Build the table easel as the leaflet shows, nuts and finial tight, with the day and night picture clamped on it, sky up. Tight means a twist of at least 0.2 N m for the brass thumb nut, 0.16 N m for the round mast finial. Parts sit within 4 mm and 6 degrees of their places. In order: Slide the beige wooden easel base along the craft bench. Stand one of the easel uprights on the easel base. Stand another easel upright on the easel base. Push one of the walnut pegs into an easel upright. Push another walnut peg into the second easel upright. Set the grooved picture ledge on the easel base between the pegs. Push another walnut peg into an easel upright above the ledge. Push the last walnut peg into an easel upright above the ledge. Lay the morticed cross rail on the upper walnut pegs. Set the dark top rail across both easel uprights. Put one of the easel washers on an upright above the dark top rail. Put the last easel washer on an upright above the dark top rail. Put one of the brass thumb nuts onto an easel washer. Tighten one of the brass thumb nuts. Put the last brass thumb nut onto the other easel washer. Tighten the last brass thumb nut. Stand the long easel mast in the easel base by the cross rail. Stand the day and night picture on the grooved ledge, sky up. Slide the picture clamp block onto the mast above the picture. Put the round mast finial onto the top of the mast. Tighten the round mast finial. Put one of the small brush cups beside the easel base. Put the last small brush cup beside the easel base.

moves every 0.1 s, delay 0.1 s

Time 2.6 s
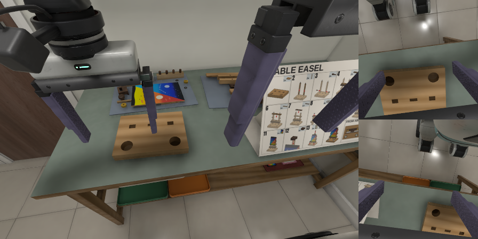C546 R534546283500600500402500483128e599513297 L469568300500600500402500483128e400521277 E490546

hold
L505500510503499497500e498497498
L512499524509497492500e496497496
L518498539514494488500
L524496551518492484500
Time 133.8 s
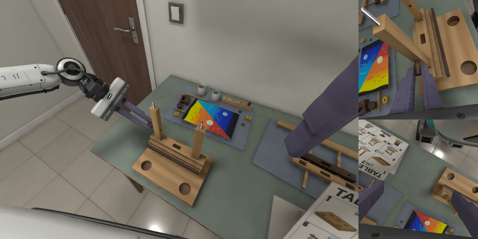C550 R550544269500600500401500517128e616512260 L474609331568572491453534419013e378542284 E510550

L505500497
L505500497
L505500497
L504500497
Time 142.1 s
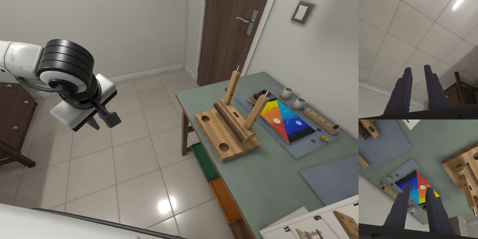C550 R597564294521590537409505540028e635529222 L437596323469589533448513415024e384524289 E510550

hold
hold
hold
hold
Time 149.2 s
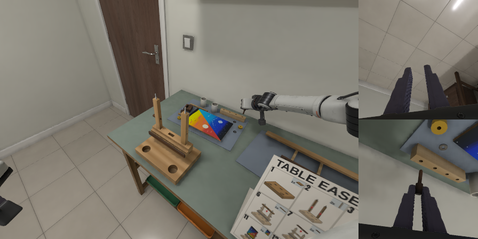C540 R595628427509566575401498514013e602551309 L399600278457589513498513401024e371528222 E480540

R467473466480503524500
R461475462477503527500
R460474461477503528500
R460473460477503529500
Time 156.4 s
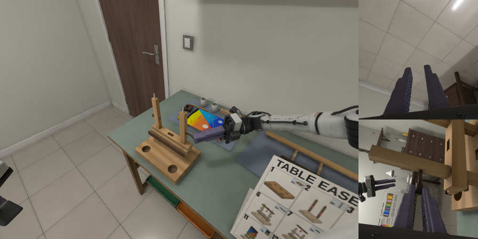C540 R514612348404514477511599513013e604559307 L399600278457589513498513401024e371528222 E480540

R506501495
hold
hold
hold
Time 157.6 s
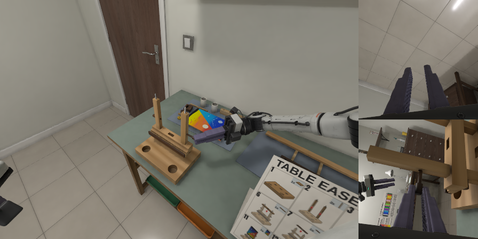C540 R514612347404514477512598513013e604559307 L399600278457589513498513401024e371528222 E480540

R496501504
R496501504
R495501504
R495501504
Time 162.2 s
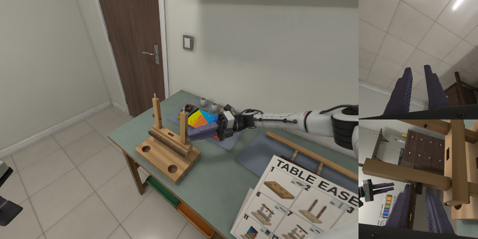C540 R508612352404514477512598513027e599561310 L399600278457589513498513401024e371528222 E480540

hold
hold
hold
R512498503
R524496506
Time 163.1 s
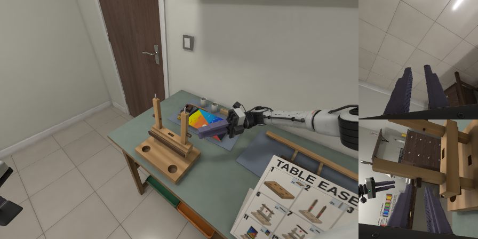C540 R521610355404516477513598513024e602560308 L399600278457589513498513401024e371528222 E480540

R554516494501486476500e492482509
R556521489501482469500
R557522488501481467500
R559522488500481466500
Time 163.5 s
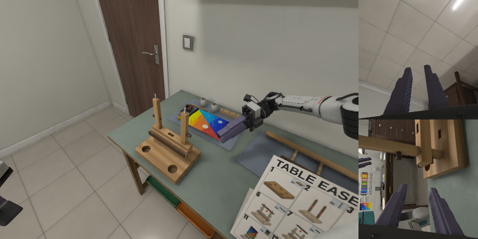C540 R544617352421546461542589520043e600553311 L399600278457589513498513401024e371528222 E480540

R561520489500480466500
R562519490501480466500
R562518491501480466500e493492504 Le500500500
R563517492501480466500e496496502
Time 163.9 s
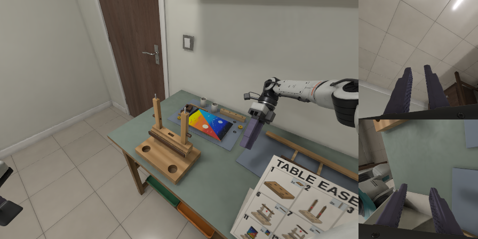C540 R570626347466576445572559537043e594547315 L399600278457589513498513401024e371528222 E480540

R563516493501481466500e498498501
R562514493501481466500e501501499
R559516491501482470500e505506498
R552519490501485475500e508511495
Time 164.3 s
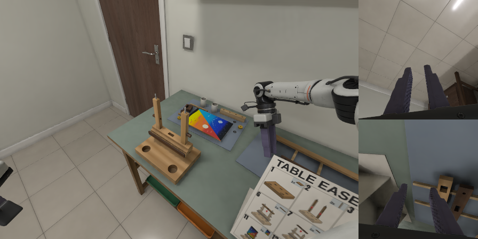C540 R598632344522580444579519559043e594546315 L399600278457589513498513401024e371528222 E480540

R537519489500491484500
R521517489500496493500
R510510493
hold
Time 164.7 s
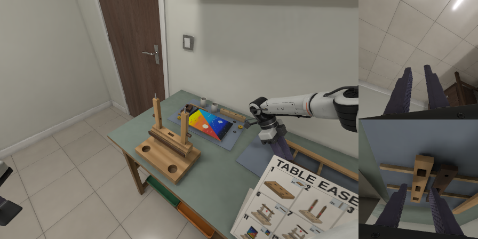C540 R615640339549571449572500570043e597550313 L399600278457589513498513401024e371528222 E480540

hold
hold
R504507495
R508513490e509510494
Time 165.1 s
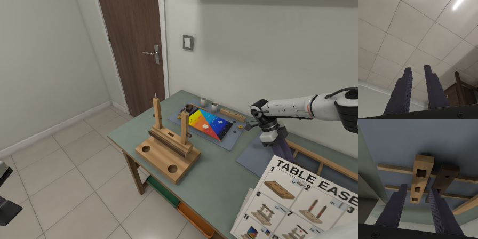C540 R616641339549571450571500570043e598551313 L399600278457589513498513401024e371528222 E480540

R510515489
R510514490
R508513491
R507511492
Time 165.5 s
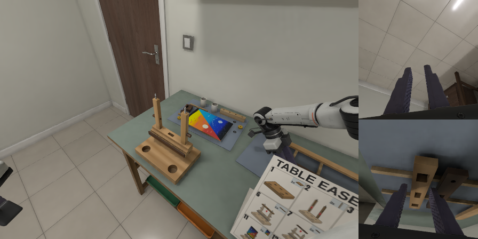C540 R620648334549571450572500570043e601554310 L399600278457589513498513401024e371528222 E480540

hold
R502501499
R500500500
R500500500500500500460
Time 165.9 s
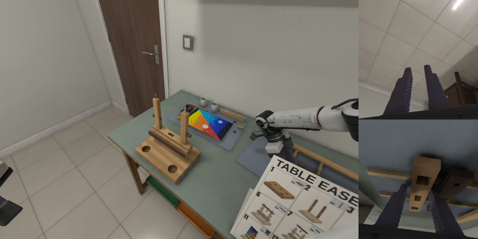C540 R621650332549571450572500570043e602555309 L399600278457589513498513401024e371528222 E480540

R500500500500500500460
R500500500500500500460
hold
R499500500500500500468
hold
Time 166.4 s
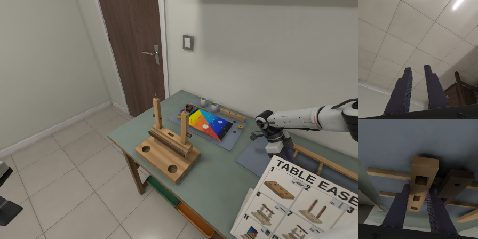C540 R621650332549571450572500570031e602555309 L399600278457589513498513401024e371528222 E480540

hold
R500500501
hold
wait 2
R500489500
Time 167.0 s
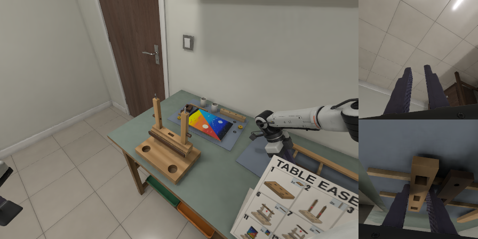C540 R621650332549571450571500570031e602555309 L399600278457589513498513401024e371528222 E480540

R500476500
R499466501500499501500
R495461505499496504500
R484464516498487511500
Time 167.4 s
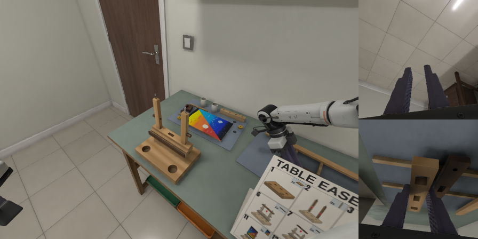C540 R621641333549572450571500571031e606550307 L399600278457589513498513401024e371528222 E480540

R473471527497479519500
R467476534497474523500
R464478535497472525500
R461479533499470524500
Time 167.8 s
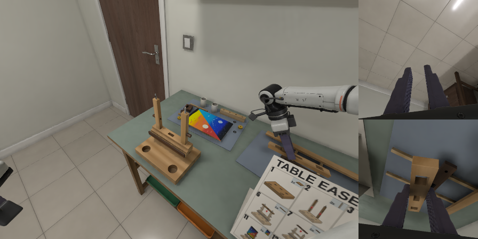C540 R611627343542582461546518587031e609543305 L399600278457589513498513401024e371528222 E480540

R459478531500469523500
R457478526501467522500
R455478522503466521500e501489498
R453477518505466520500
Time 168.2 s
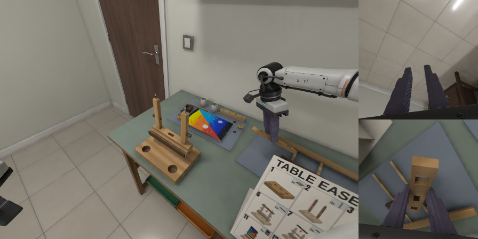C540 R593617357525594477492526596031e608539306 L399600278457589513498513401024e371528222 E480540

R452476515506465518500
R452477514508465516500
R451477513509465515500
R451476512511465513500
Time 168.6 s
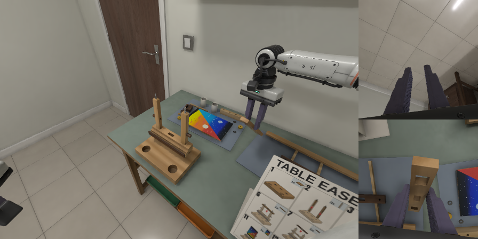C540 R572607364506600495439507579031e609536304 L399600278457589513498513401024e371528222 E480540

R451475512513465511500
R451475512515465510500
R450475512516465508500e498493500
R450475508518466506500
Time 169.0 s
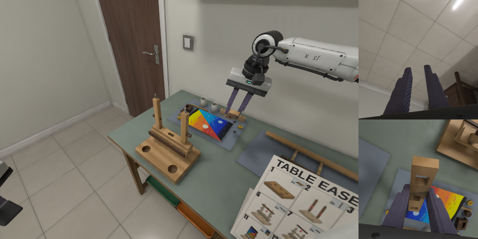C540 R550596369486598512408483535031e608535304 L399600278457589513498513401024e371528222 E480540

R449474504520467505500
R449475500521468504500
R448475497521470503500
R448475493522471501500
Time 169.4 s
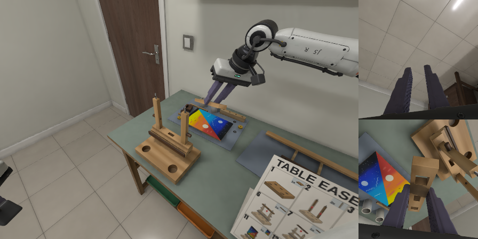C540 R527585371468590529406474478031e607533305 L399600278457589513498513401024e371528222 E480540

R448475490524472500500
R448478489524473500500e492494505
R452485489522476500500e491496506
R467500492515484500500
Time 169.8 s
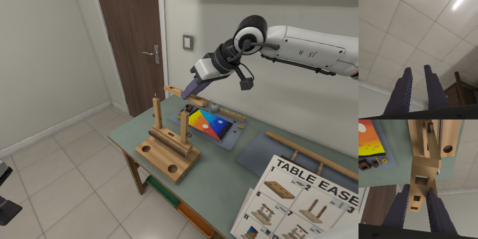C540 R504575368453578542425490434031e604531308 L399600278457589513498513401024e371528222 E480540

R484514495507492501500
R495512498502496501500
R500505500
hold
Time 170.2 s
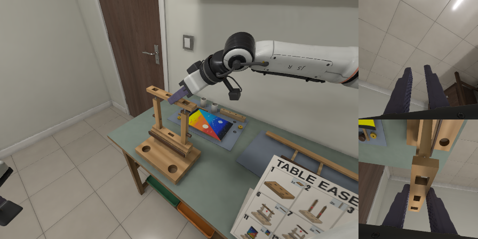C540 R495577365445571544437500422031e602533309 L399600278457589513498513401024e371528222 E480540

hold
R501500500500501500500
R500501501
R499502502499502500500
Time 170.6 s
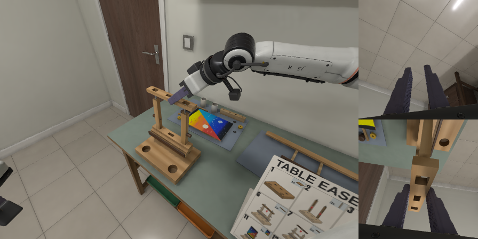C540 R495577365445571544437500422031e602533309 L399600278457589513498513401024e371528222 E480540

R499504502
R500505501
R500506500
R500506499
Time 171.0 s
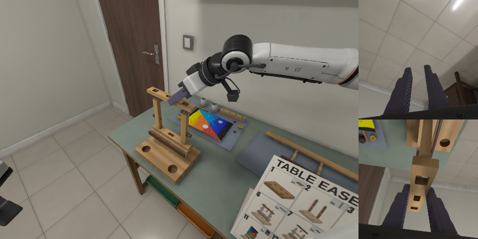C540 R494579366446572545436500423031e601534310 L399600278457589513498513401024e371528222 E480540

R500505500
R500505500
R500505500
R500505500
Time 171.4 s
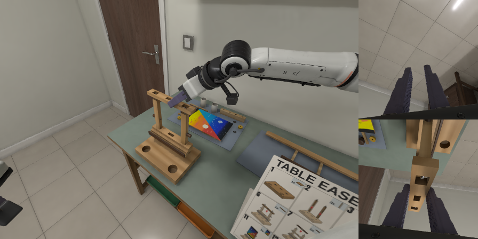C540 R494581366446572545436500423031e601535310 L399600278457589513498513401024e371528222 E480540

R500506500
R500506500
R500505500
R500505500
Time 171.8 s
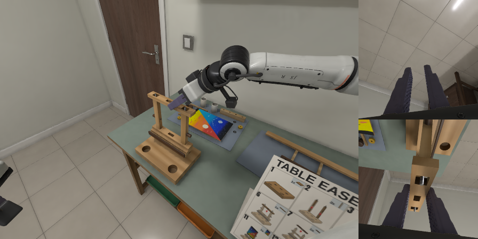C540 R494584366446572545436500423031e601536310 L399600278457589513498513401024e371528222 E480540

R500505500
R500506499
R501508499
R500506500
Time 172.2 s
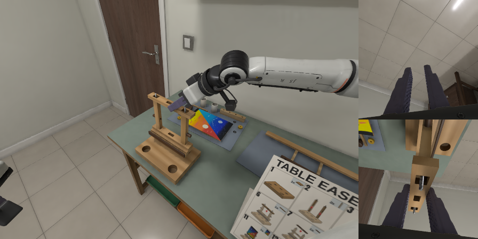C540 R494586366446571545436500423031e602537310 L399600278457589513498513401024e371528222 E480540

hold
hold
hold
R500512501
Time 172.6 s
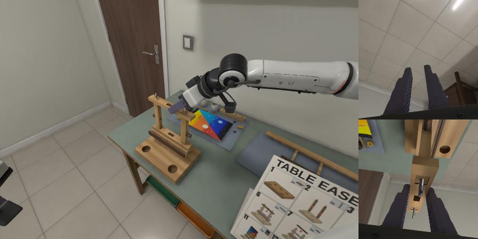C540 R495588365446572544436500423031e601537310 L399600278457589513498513401024e371528222 E480540

R500525501
R500531500
R500531500
R500529500
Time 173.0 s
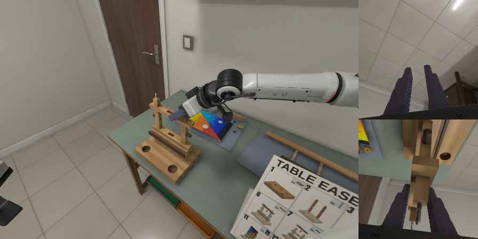C540 R494598366446572544436500423031e601541311 L399600278457589513498513401024e371528222 E480540

R500525500
R501514500e500503501
R501504500e501499500
R500499500e500497499
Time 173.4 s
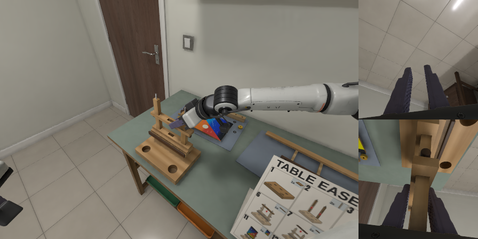C540 R494607366446571544436500423031e600545311 L399600278457589513498513401024e371528222 E480540

hold
hold
hold
R500502500
R500505500
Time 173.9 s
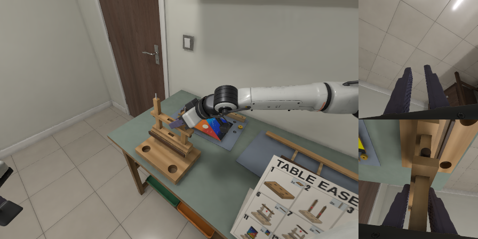C540 R494607366446572545436500423031e600544311 L399600278457589513498513401024e371528222 E480540

R500506500
R500505500
hold
R501504500500500500500
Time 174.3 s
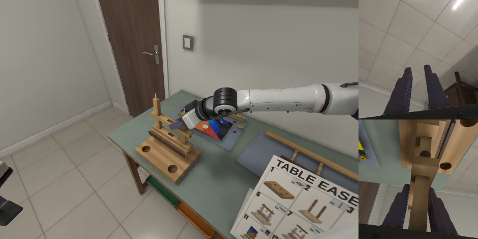C540 R494609366446571545436500423031e600545312 L399600278457589513498513401024e371528222 E480540

hold
R500500500
hold
hold
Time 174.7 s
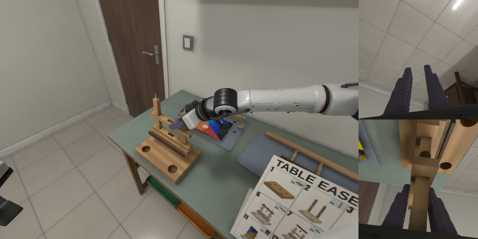C540 R494608366446571545436500423031e600545311 L399600278457589513498513401024e371528222 E480540

R501501500
hold
hold
R500501500500500500514
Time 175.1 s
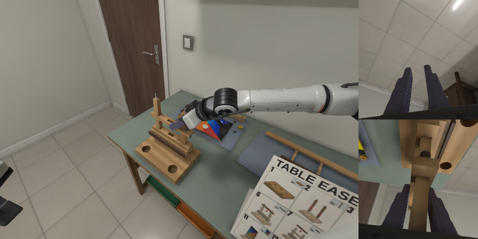C540 R494608366446571545436500423031e600545311 L399600278457589513498513401024e371528222 E480540

R501501500500500500511
hold
hold
hold
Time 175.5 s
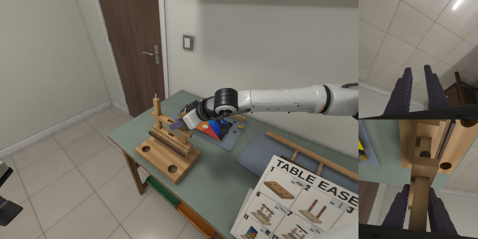C540 R495609366446571545436500423034e601545311 L399600278457589513498513401024e371528222 E480540

hold
hold
hold
hold
R506490495
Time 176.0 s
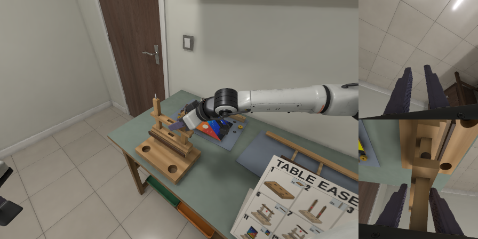C540 R495609366446571545436500423042e601545311 L399600278457589513498513401024e371528222 E480540

R513481489
R517477485
R519479484498501500504
R526486479492509500500
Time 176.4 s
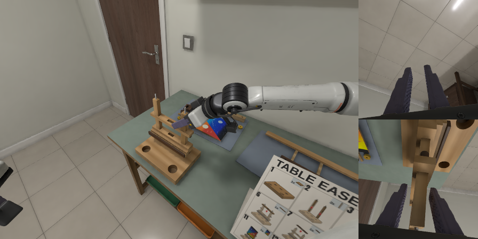C540 R499602362446571545436500423042e606543307 L399600278457589513498513401024e371528222 E480540

R533494474485517501500
R537505471478524502500
R538514471474529502500
R539519473473532501500
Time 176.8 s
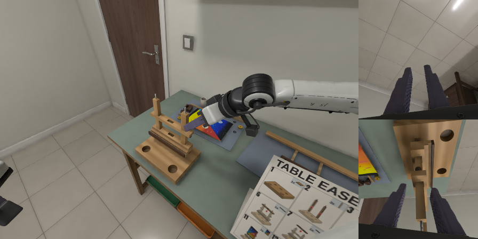C540 R513599351454579541420484442046e615541299 L399600278457589513498513401024e371528222 E480540

R541519475474534500500
R544519480476535499500
R546518484477535498500
R548518489479536497500
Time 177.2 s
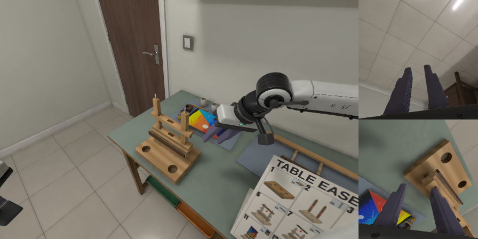C540 R531607340471592528404471496046e620542293 L399600278457589513498513401024e371528222 E480540

R549517493481537495500
R549516494483537493500
R549516495485537491500e502499496
R550516495487537490500e501499497
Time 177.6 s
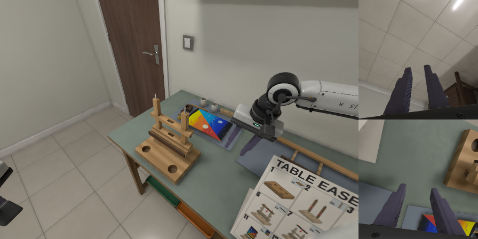C540 R552614336488599511418484555046e623544288 L399600278457589513498513401024e371528222 E480540

R550515495488537488500e501501499
R550515496490537487500e499502501
R549514498492537485500e499502503
R550513501494536484500e497502506
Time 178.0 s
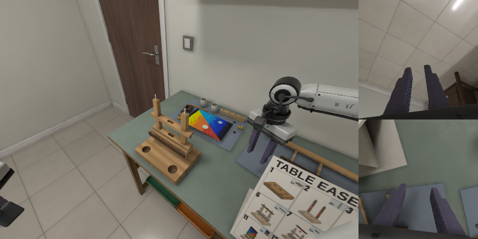C540 R574622334506600494461508592046e624544287 L399601278457589513498513401024e371528222 E480540

R551513505495535483500e495502509
R552512509497533482500e493501512
R553512513499532481500e490502516
R553511516500530480500e485502520
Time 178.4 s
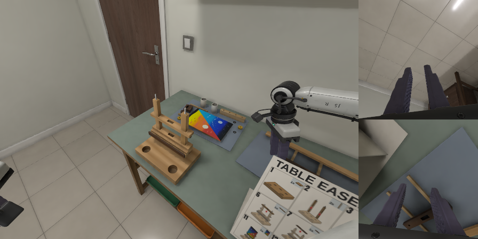C540 R597627336523595477517519597046e622545291 L399600278457589513498513401024e371528222 E480540

R552512517501529479500
R549515515501526481500
R545519510501522484500
R533521502501513489500
